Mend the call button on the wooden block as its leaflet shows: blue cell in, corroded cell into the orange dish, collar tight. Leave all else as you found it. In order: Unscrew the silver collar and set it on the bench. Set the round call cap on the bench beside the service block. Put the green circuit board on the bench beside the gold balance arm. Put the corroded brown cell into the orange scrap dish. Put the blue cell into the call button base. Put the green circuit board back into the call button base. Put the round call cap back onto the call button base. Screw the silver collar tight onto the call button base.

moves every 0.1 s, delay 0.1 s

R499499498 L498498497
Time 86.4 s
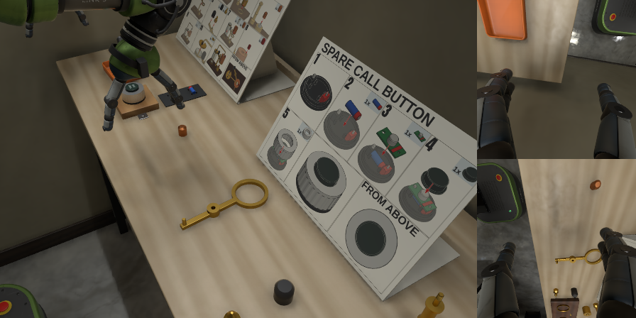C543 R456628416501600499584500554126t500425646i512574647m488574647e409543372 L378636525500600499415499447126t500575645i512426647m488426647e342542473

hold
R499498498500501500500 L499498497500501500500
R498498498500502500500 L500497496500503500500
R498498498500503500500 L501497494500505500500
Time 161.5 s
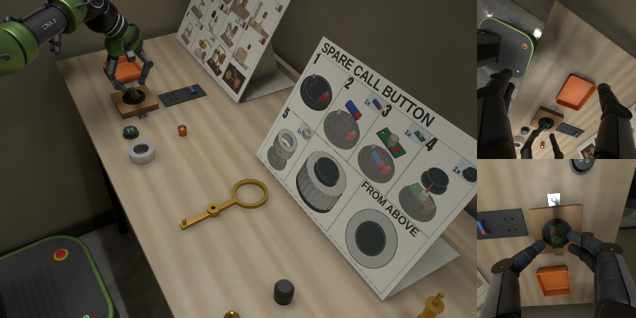C543 R434653480499600501413499451034t500474645i512525646m488525647e391585391 L394641517500600501562499579126t500575645i512426647m488426647e310585456

R499504499m500499500
R500505499
R500505499t500504499i500498499m500497499
R500505499t500501500i500499500m500499500
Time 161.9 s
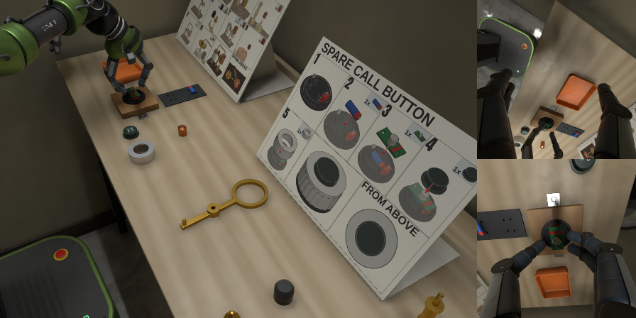C543 R434655480499600501413499451033t500474645i512525646m488524647e391585391 L394641517500600501562499579126t500575645i512426647m488426647e310585456

R499505499t500502500i500498500m500498500
R499505499t500500501i500499501m500500501
R499505499t500503500i500499500m500498500
R499505500t500501500m500499500
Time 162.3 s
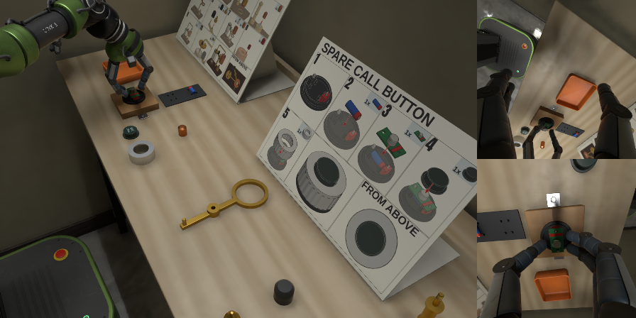C543 R434657480499600501413499451030t500476645i512523646m488523647e391585391 L394641517500600501562499579126t500575645i512426647m488426647e310585456

R499505500t500499500m500500499
R499505499m500501500
R499504499t500499500
R500503499
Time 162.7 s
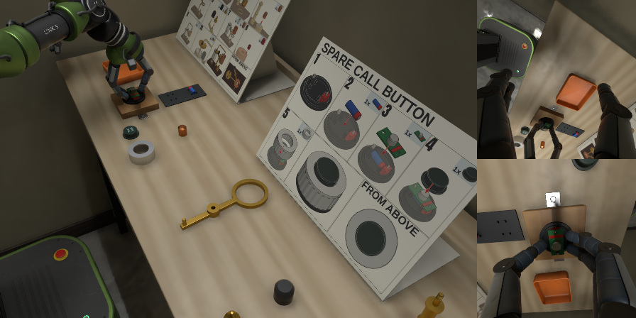C543 R434658480499600501413499451029t500476645i512523646m488522646e391585392 L394641517500600501562499579126t500575645i512426647m488426647e310585456

R500499499i500500501
hold
hold
hold
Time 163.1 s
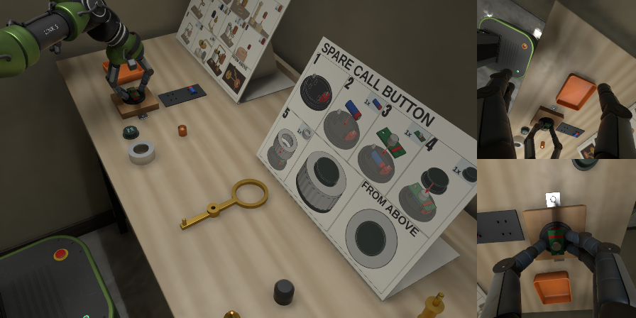C543 R434658480499600501413499451029t500476645i512523647m488523647e391585392 L394641517500600501562499579126t500575645i512426647m488426647e310585456

R499500499
hold
R499500499500500500500t500501500i500499500m500499500
R499500500499500501500t500504499i500496499m500497499
R500500500499500502500t500505499m500496499
Rt500506498i500496499
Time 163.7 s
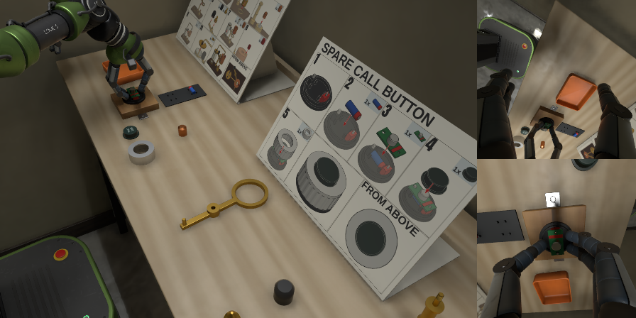C543 R434658480499600500413499451028t500476645i512521647m488522646e391585392 L394641517500600501562499579126t500575645i512426647m488426647e310585456

Rm500497500
R499499499t500503500i500497500m500497500
Rt500502500
Rt500503500
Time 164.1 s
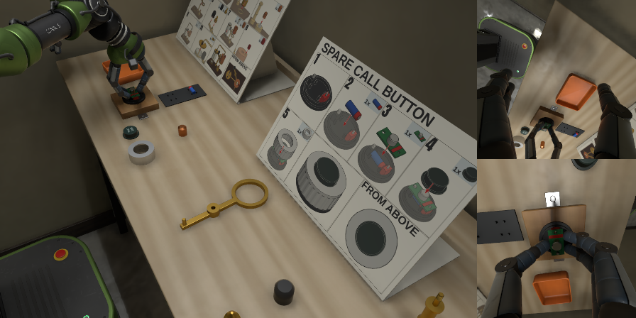C543 R434658480497600500413497451020t500482644i512518646m488519646e391585392 L394641517500600501562499579126t500575645i512426647m488426647e310585456

Ri500497499m500497499
Rt500504499
Ri500496499
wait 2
R500499499i500497499
R500498499
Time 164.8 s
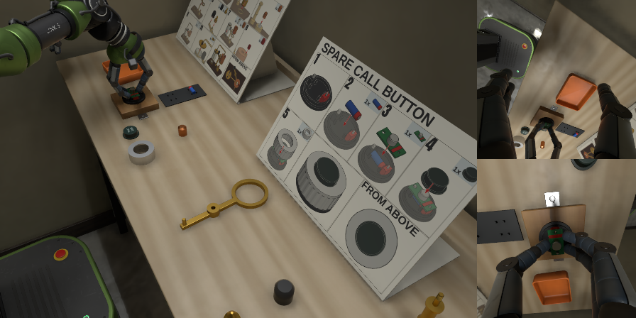C543 R434658480497600500413497451019t500482645i512517646m488518646e391585392 L394641517500600501562499579126t500575645i512426647m488426647e310585456

hold
R499496499
R499495500
R499495500
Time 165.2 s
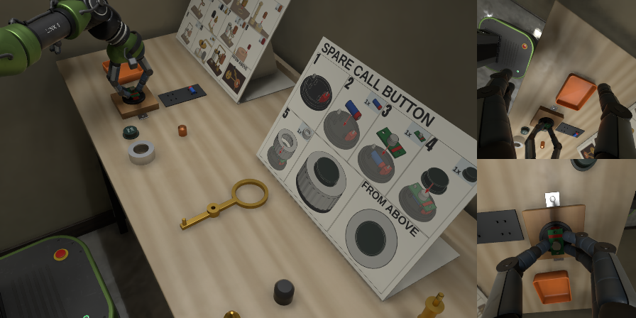C543 R434658480497600500413497451019t500482645i512517646m488518646e391585392 L394641517500600501562499579126t500575645i512426647m488426647e310585456

R499495499
R500495499
R500495499
R500494499
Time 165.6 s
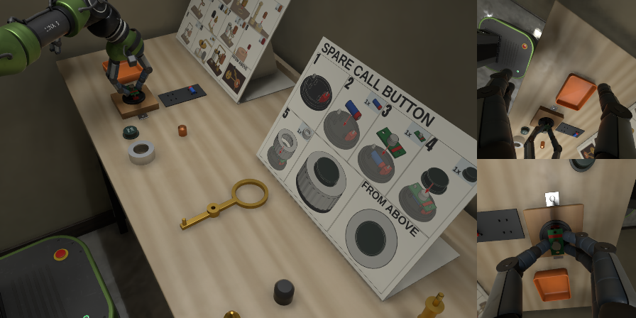C543 R434656480497600500413497451019t500482645i512517646m488518646e391585392 L394641517500600501562499579126t500575645i512426647m488426647e310585456

R500494499
R500495499
R500495499
hold
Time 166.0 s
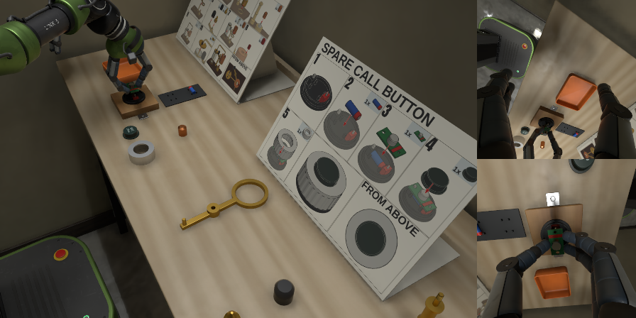C543 R434654480497600500413497451019t500482645i512517646m488518646e391585392 L394641517500600501562499579126t500575645i512426647m488426647e310585456

R499497499
hold
hold
hold
R502498496
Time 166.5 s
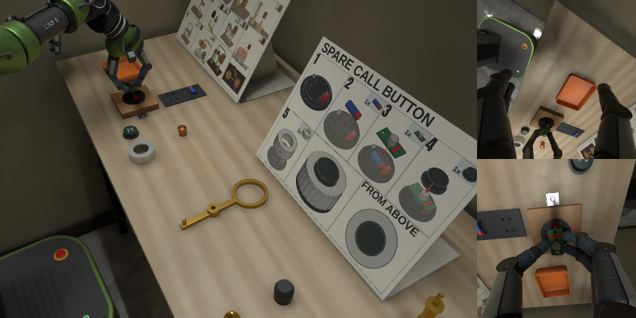C543 R434654480497600500413497451019t500482645i512517646m488518646e391585392 L394641517500600501562499579126t500575645i512426647m488426647e310585456

R505497493
R509496488
R513496483
R518495478
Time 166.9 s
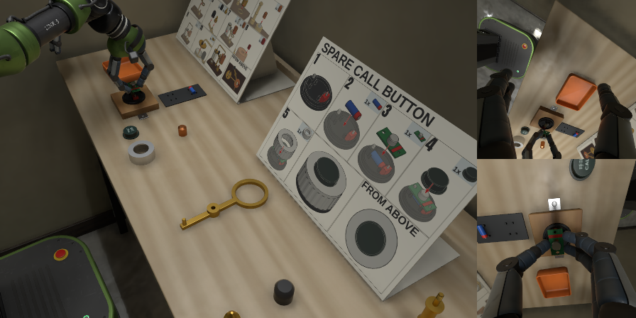C543 R436653477497600500413497451019t500482645i512517646m488518646e391585390 L394641517500600501562499579126t500575645i512426647m488426647e310585456

R521494475
R523494474
R522496472
R523498472
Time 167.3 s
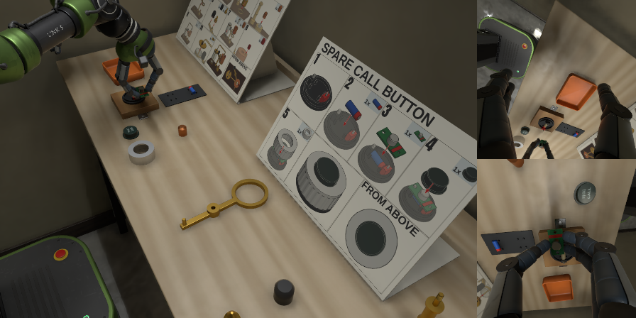C543 R444651469497600500413497451019t500482645i512517646m488518646e391586385 L394641517500600501562499579126t500575645i512426647m488426647e310585456

R523500472
R524500473
R524500474
R524500473
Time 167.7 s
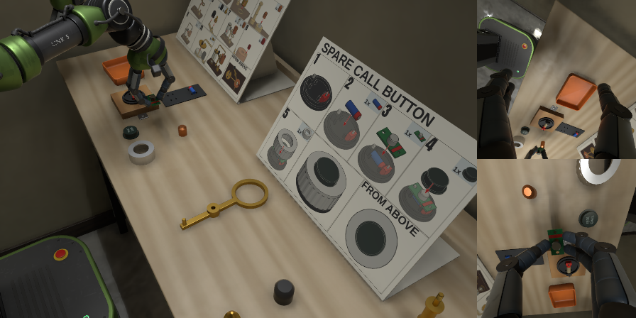C543 R452651460497600500413497451019t500482645i512517646m488518646e390586381 L394641517500600501562499579126t500575645i512426647m488426647e310585456

R524501473
R524501473
R523501473
R522501473
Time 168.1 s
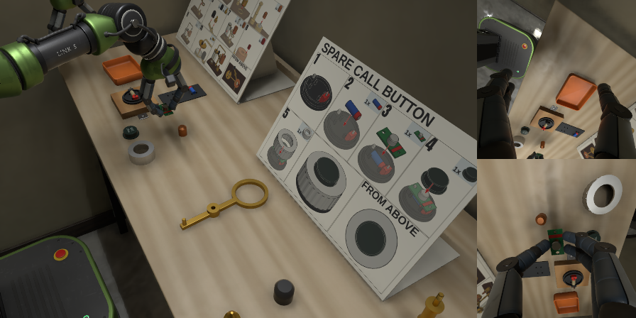C543 R461651451497600500413497451019t500482645i512517646m488518646e389587379 L394641517500600501562499579126t500575645i512426647m488426647e310585456

R522501474
R520502475
R518502478
R514502483
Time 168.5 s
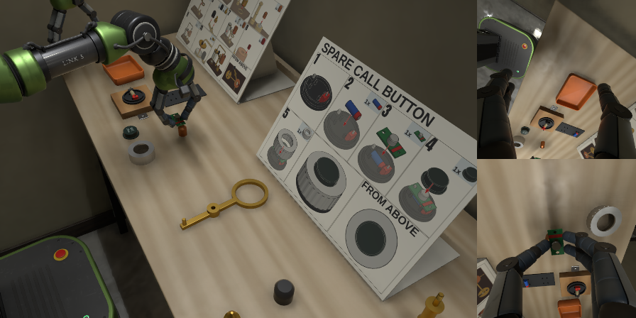C543 R468652442497600500413497451019t500482645i512517646m488518646e390587378 L394641517500600501562499579126t500575645i512426647m488426647e310585456

R509501489
R505500494
hold
hold
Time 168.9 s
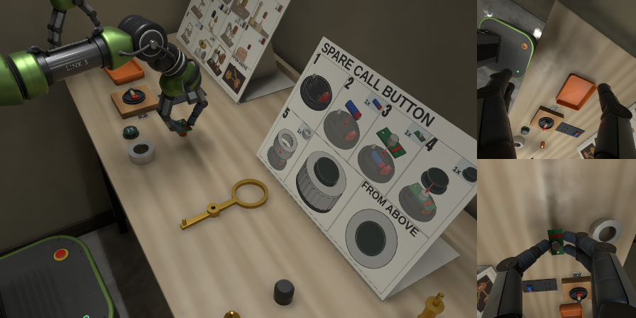C543 R472653438497600500413497451019t500482645i512517646m488518646e390587377 L394641517500600501562499579126t500575645i512426647m488426647e310585456

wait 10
L500499499t500499500i500501500m500501500
L502499497500501500500t500498500
L504499495t500495502i500504502m500504502
L506500493500502500500t500497500i500503500m500503500
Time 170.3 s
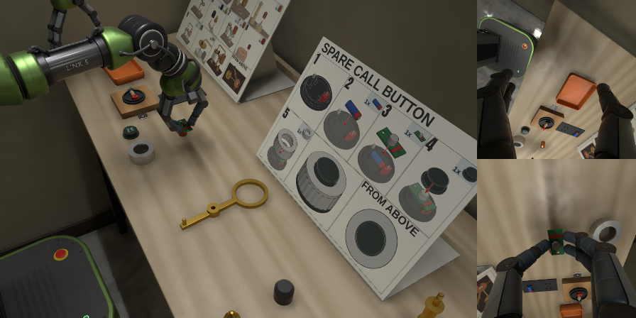C543 R472653438497600500413497451019t500482645i512517646m488518646e390587377 L394641516500600501562499578126t500573646i512427647m488427647e310585456

L508500491500503500500t500496501i500503501m500503501
Rt500505498m500498500 L511500490500504500500t500490503i500507502m500507502
L513499488500505500500t500497499i500503499m500503499
L514499487500505500500i500506498m500506498
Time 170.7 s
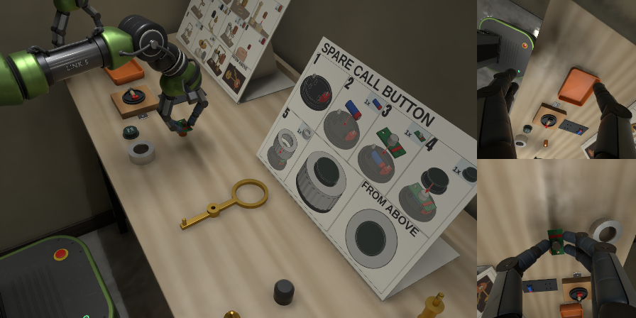C543 R472653438497600500413497451018t500483644i512518646m488518646e390587377 L398641513499600501565499576116t500566648i512433648m488433648e310585458

L515499486500505500500t500501497i500500498m500500498
L516499485500505499500t500498499i500503499m500503499
L517499484500505499500t500495500i500505500m500505500
L517500483500505499500t500491500i500509500m500509500
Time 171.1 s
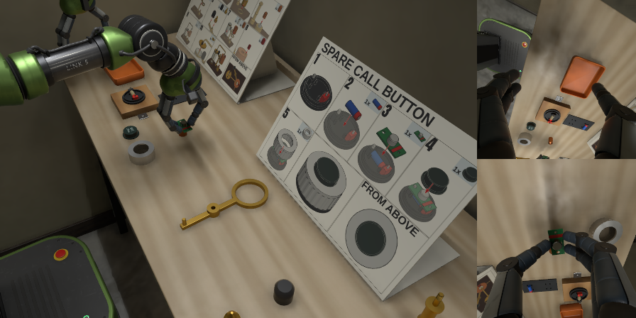C543 R472653438497600500413497451018t500483644i512518646m488519647e390587377 L403641509500600501570499572110t500565645i512437647m488437647e312586460

L517501484500505500500t500495500i500505500m500505500
L516501485500505500500t500493500i500505500m500505500
L516501485499505500500t500495500i500505500m500505500
L516501484499505500500t500491500i500505500m500505500
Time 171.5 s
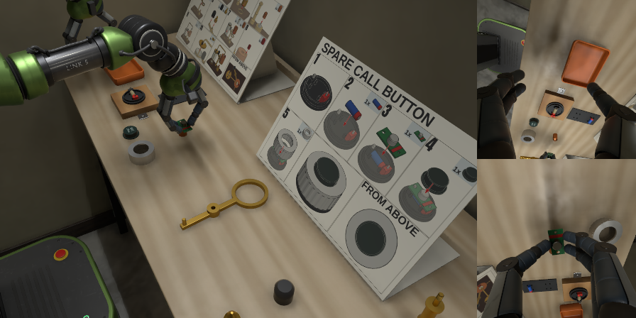C543 R472653438497600500413497451018t500483644i512518646m488519647e390587377 L409641503500600502574499567095t500556645i512445647m488445647e314586462

L515502484499505500500t500495500i500505500m500505500
Rt500503499i500496499m500496499 L515503484500505500500t500495500i500509500m500509500
L515502485500505499500t500495500i500505500m500505500
L515501485500505499500t500492495i500508496m500508496
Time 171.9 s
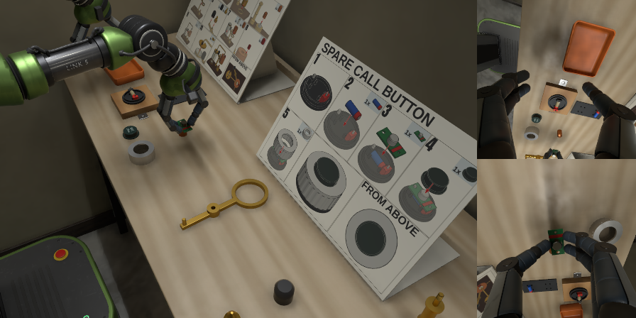C543 R472653438497600500413497451018t500483644i512518646m488518646e390587377 L415642498500600501578500563080t500549645i512453647m488453647e317586464

L515501485500505500500t500495498
L516502485500505500500t500494493i500506493m500506493
L517503484500505500500t500495493i500505493m500505493
L516503484500504500500t500493491i500505493m500505493
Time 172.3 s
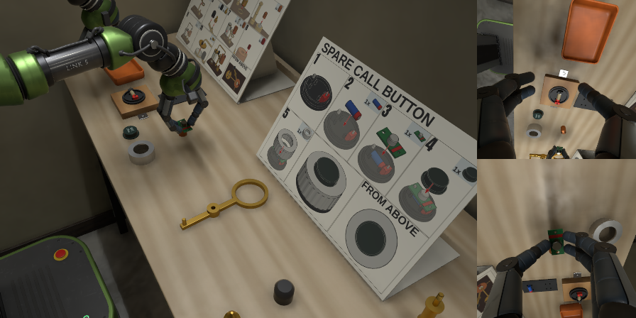C543 R472653438497600500413497451018t500483644i512518646m488518646e390587377 L420643493500600501581499558063t500541640i512461641m488461641e321587465

L516504484499504500500t500495493i500504493m500504493
L515506485499504499500t500495494i500504494m500504494
L514508486500504499500t500495496i500505496m500504496
L513510487500504499500t500496498i500505498m500505498
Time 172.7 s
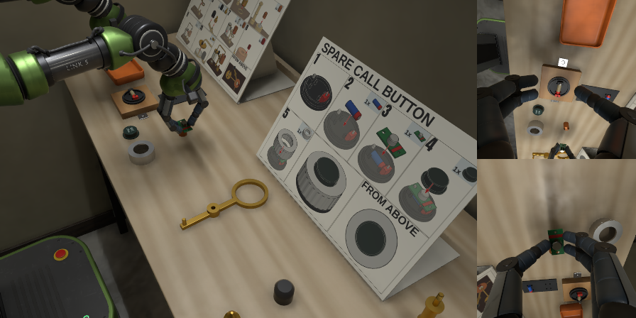C543 R472653438497600500413497451018t500483644i512518646m488518646e390587377 L426645487500600501584500554049t500533631i512467632m488467632e325587466

L512512487500503500500t500496499i500504499m500504499
L511513487500503500500t500495500i500505500m500505500
L510512488500503500500t500495500i500505500m500505500
L508512489t500495500i500505500m500505500
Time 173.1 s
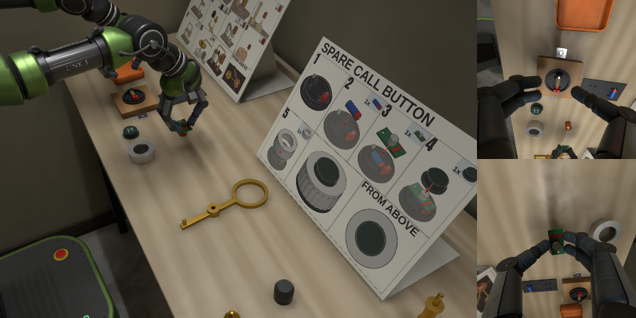C543 R472653438497600500413497451018t500483644i512518646m488518646e390587377 L431649483500600501586499551038t500528630i512473631m488473631e329587467

L507510491500502500500t500498500i500502500m500502500
L506508493t500496498i500503499m500503499
L504506495500501499500t500497500i500503500m500503500
L502504497t500496498i500503499m500503499
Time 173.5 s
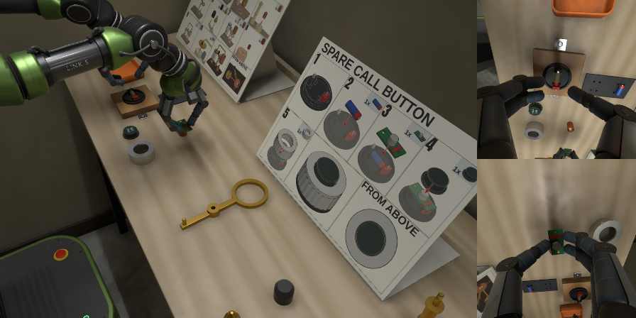C543 R472653438497600500413497451018t500483644i512518646m488518646e390587377 L433653480500600501587500549030t500523629i512477630m488477630e332587467

L501502499t500499501i500502500m500502500
Lt500497499i500503499m500503499
L499500500t500501501i500500501m500500501
hold
hold
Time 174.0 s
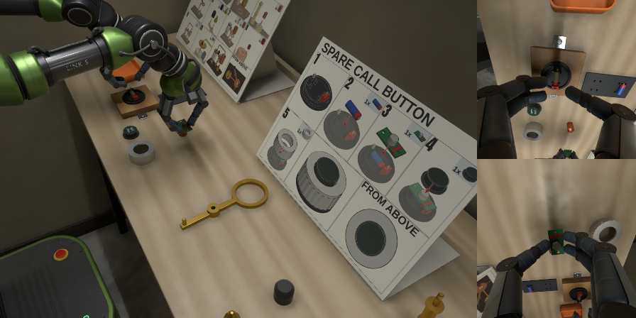C543 R472653438497600500413497451018t500483644i512518646m488518646e390587377 L434654480500600501588499548025t500521629i512479631m488479631e333587467

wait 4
Lt500502503i500498502m500498502
Lt500514511i500487510m500487510
Lt500533517i500468516m500468516
Lt500544513i500460513m500460513
Lt500536504i500466505m500466505
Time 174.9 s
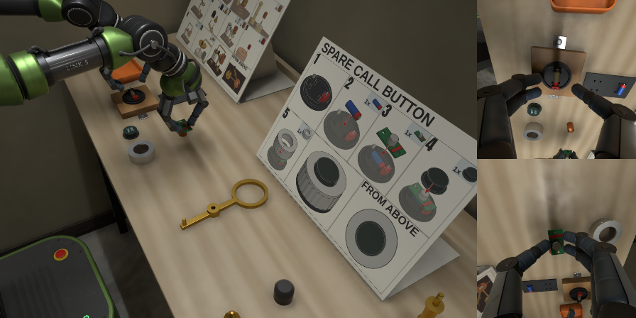C543 R472653438497600500413497451018t500483644i512518646m488518646e390587377 L434654480500600501588499548056t500538641i512465642m488464642e333587467

Lt500520499i500481500m500481500
Lt500509498i500488498m500488498
Li500493499
hold
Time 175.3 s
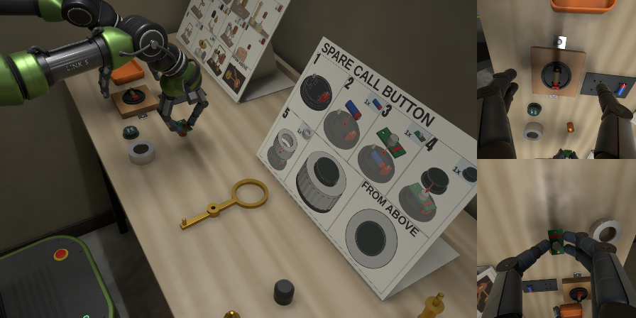C543 R472653438497600500413497451018t500483644i512518646m488518646e390587377 L434654480500600501588499548126t500574646i512430647m488430647e333587467

R499499498 L499499500500501500500
R500499495500502500500
R501499491500504500500 L499499500501501501500t500499500i500501500m500501500
R502499487500506500500 L499498500501501502500
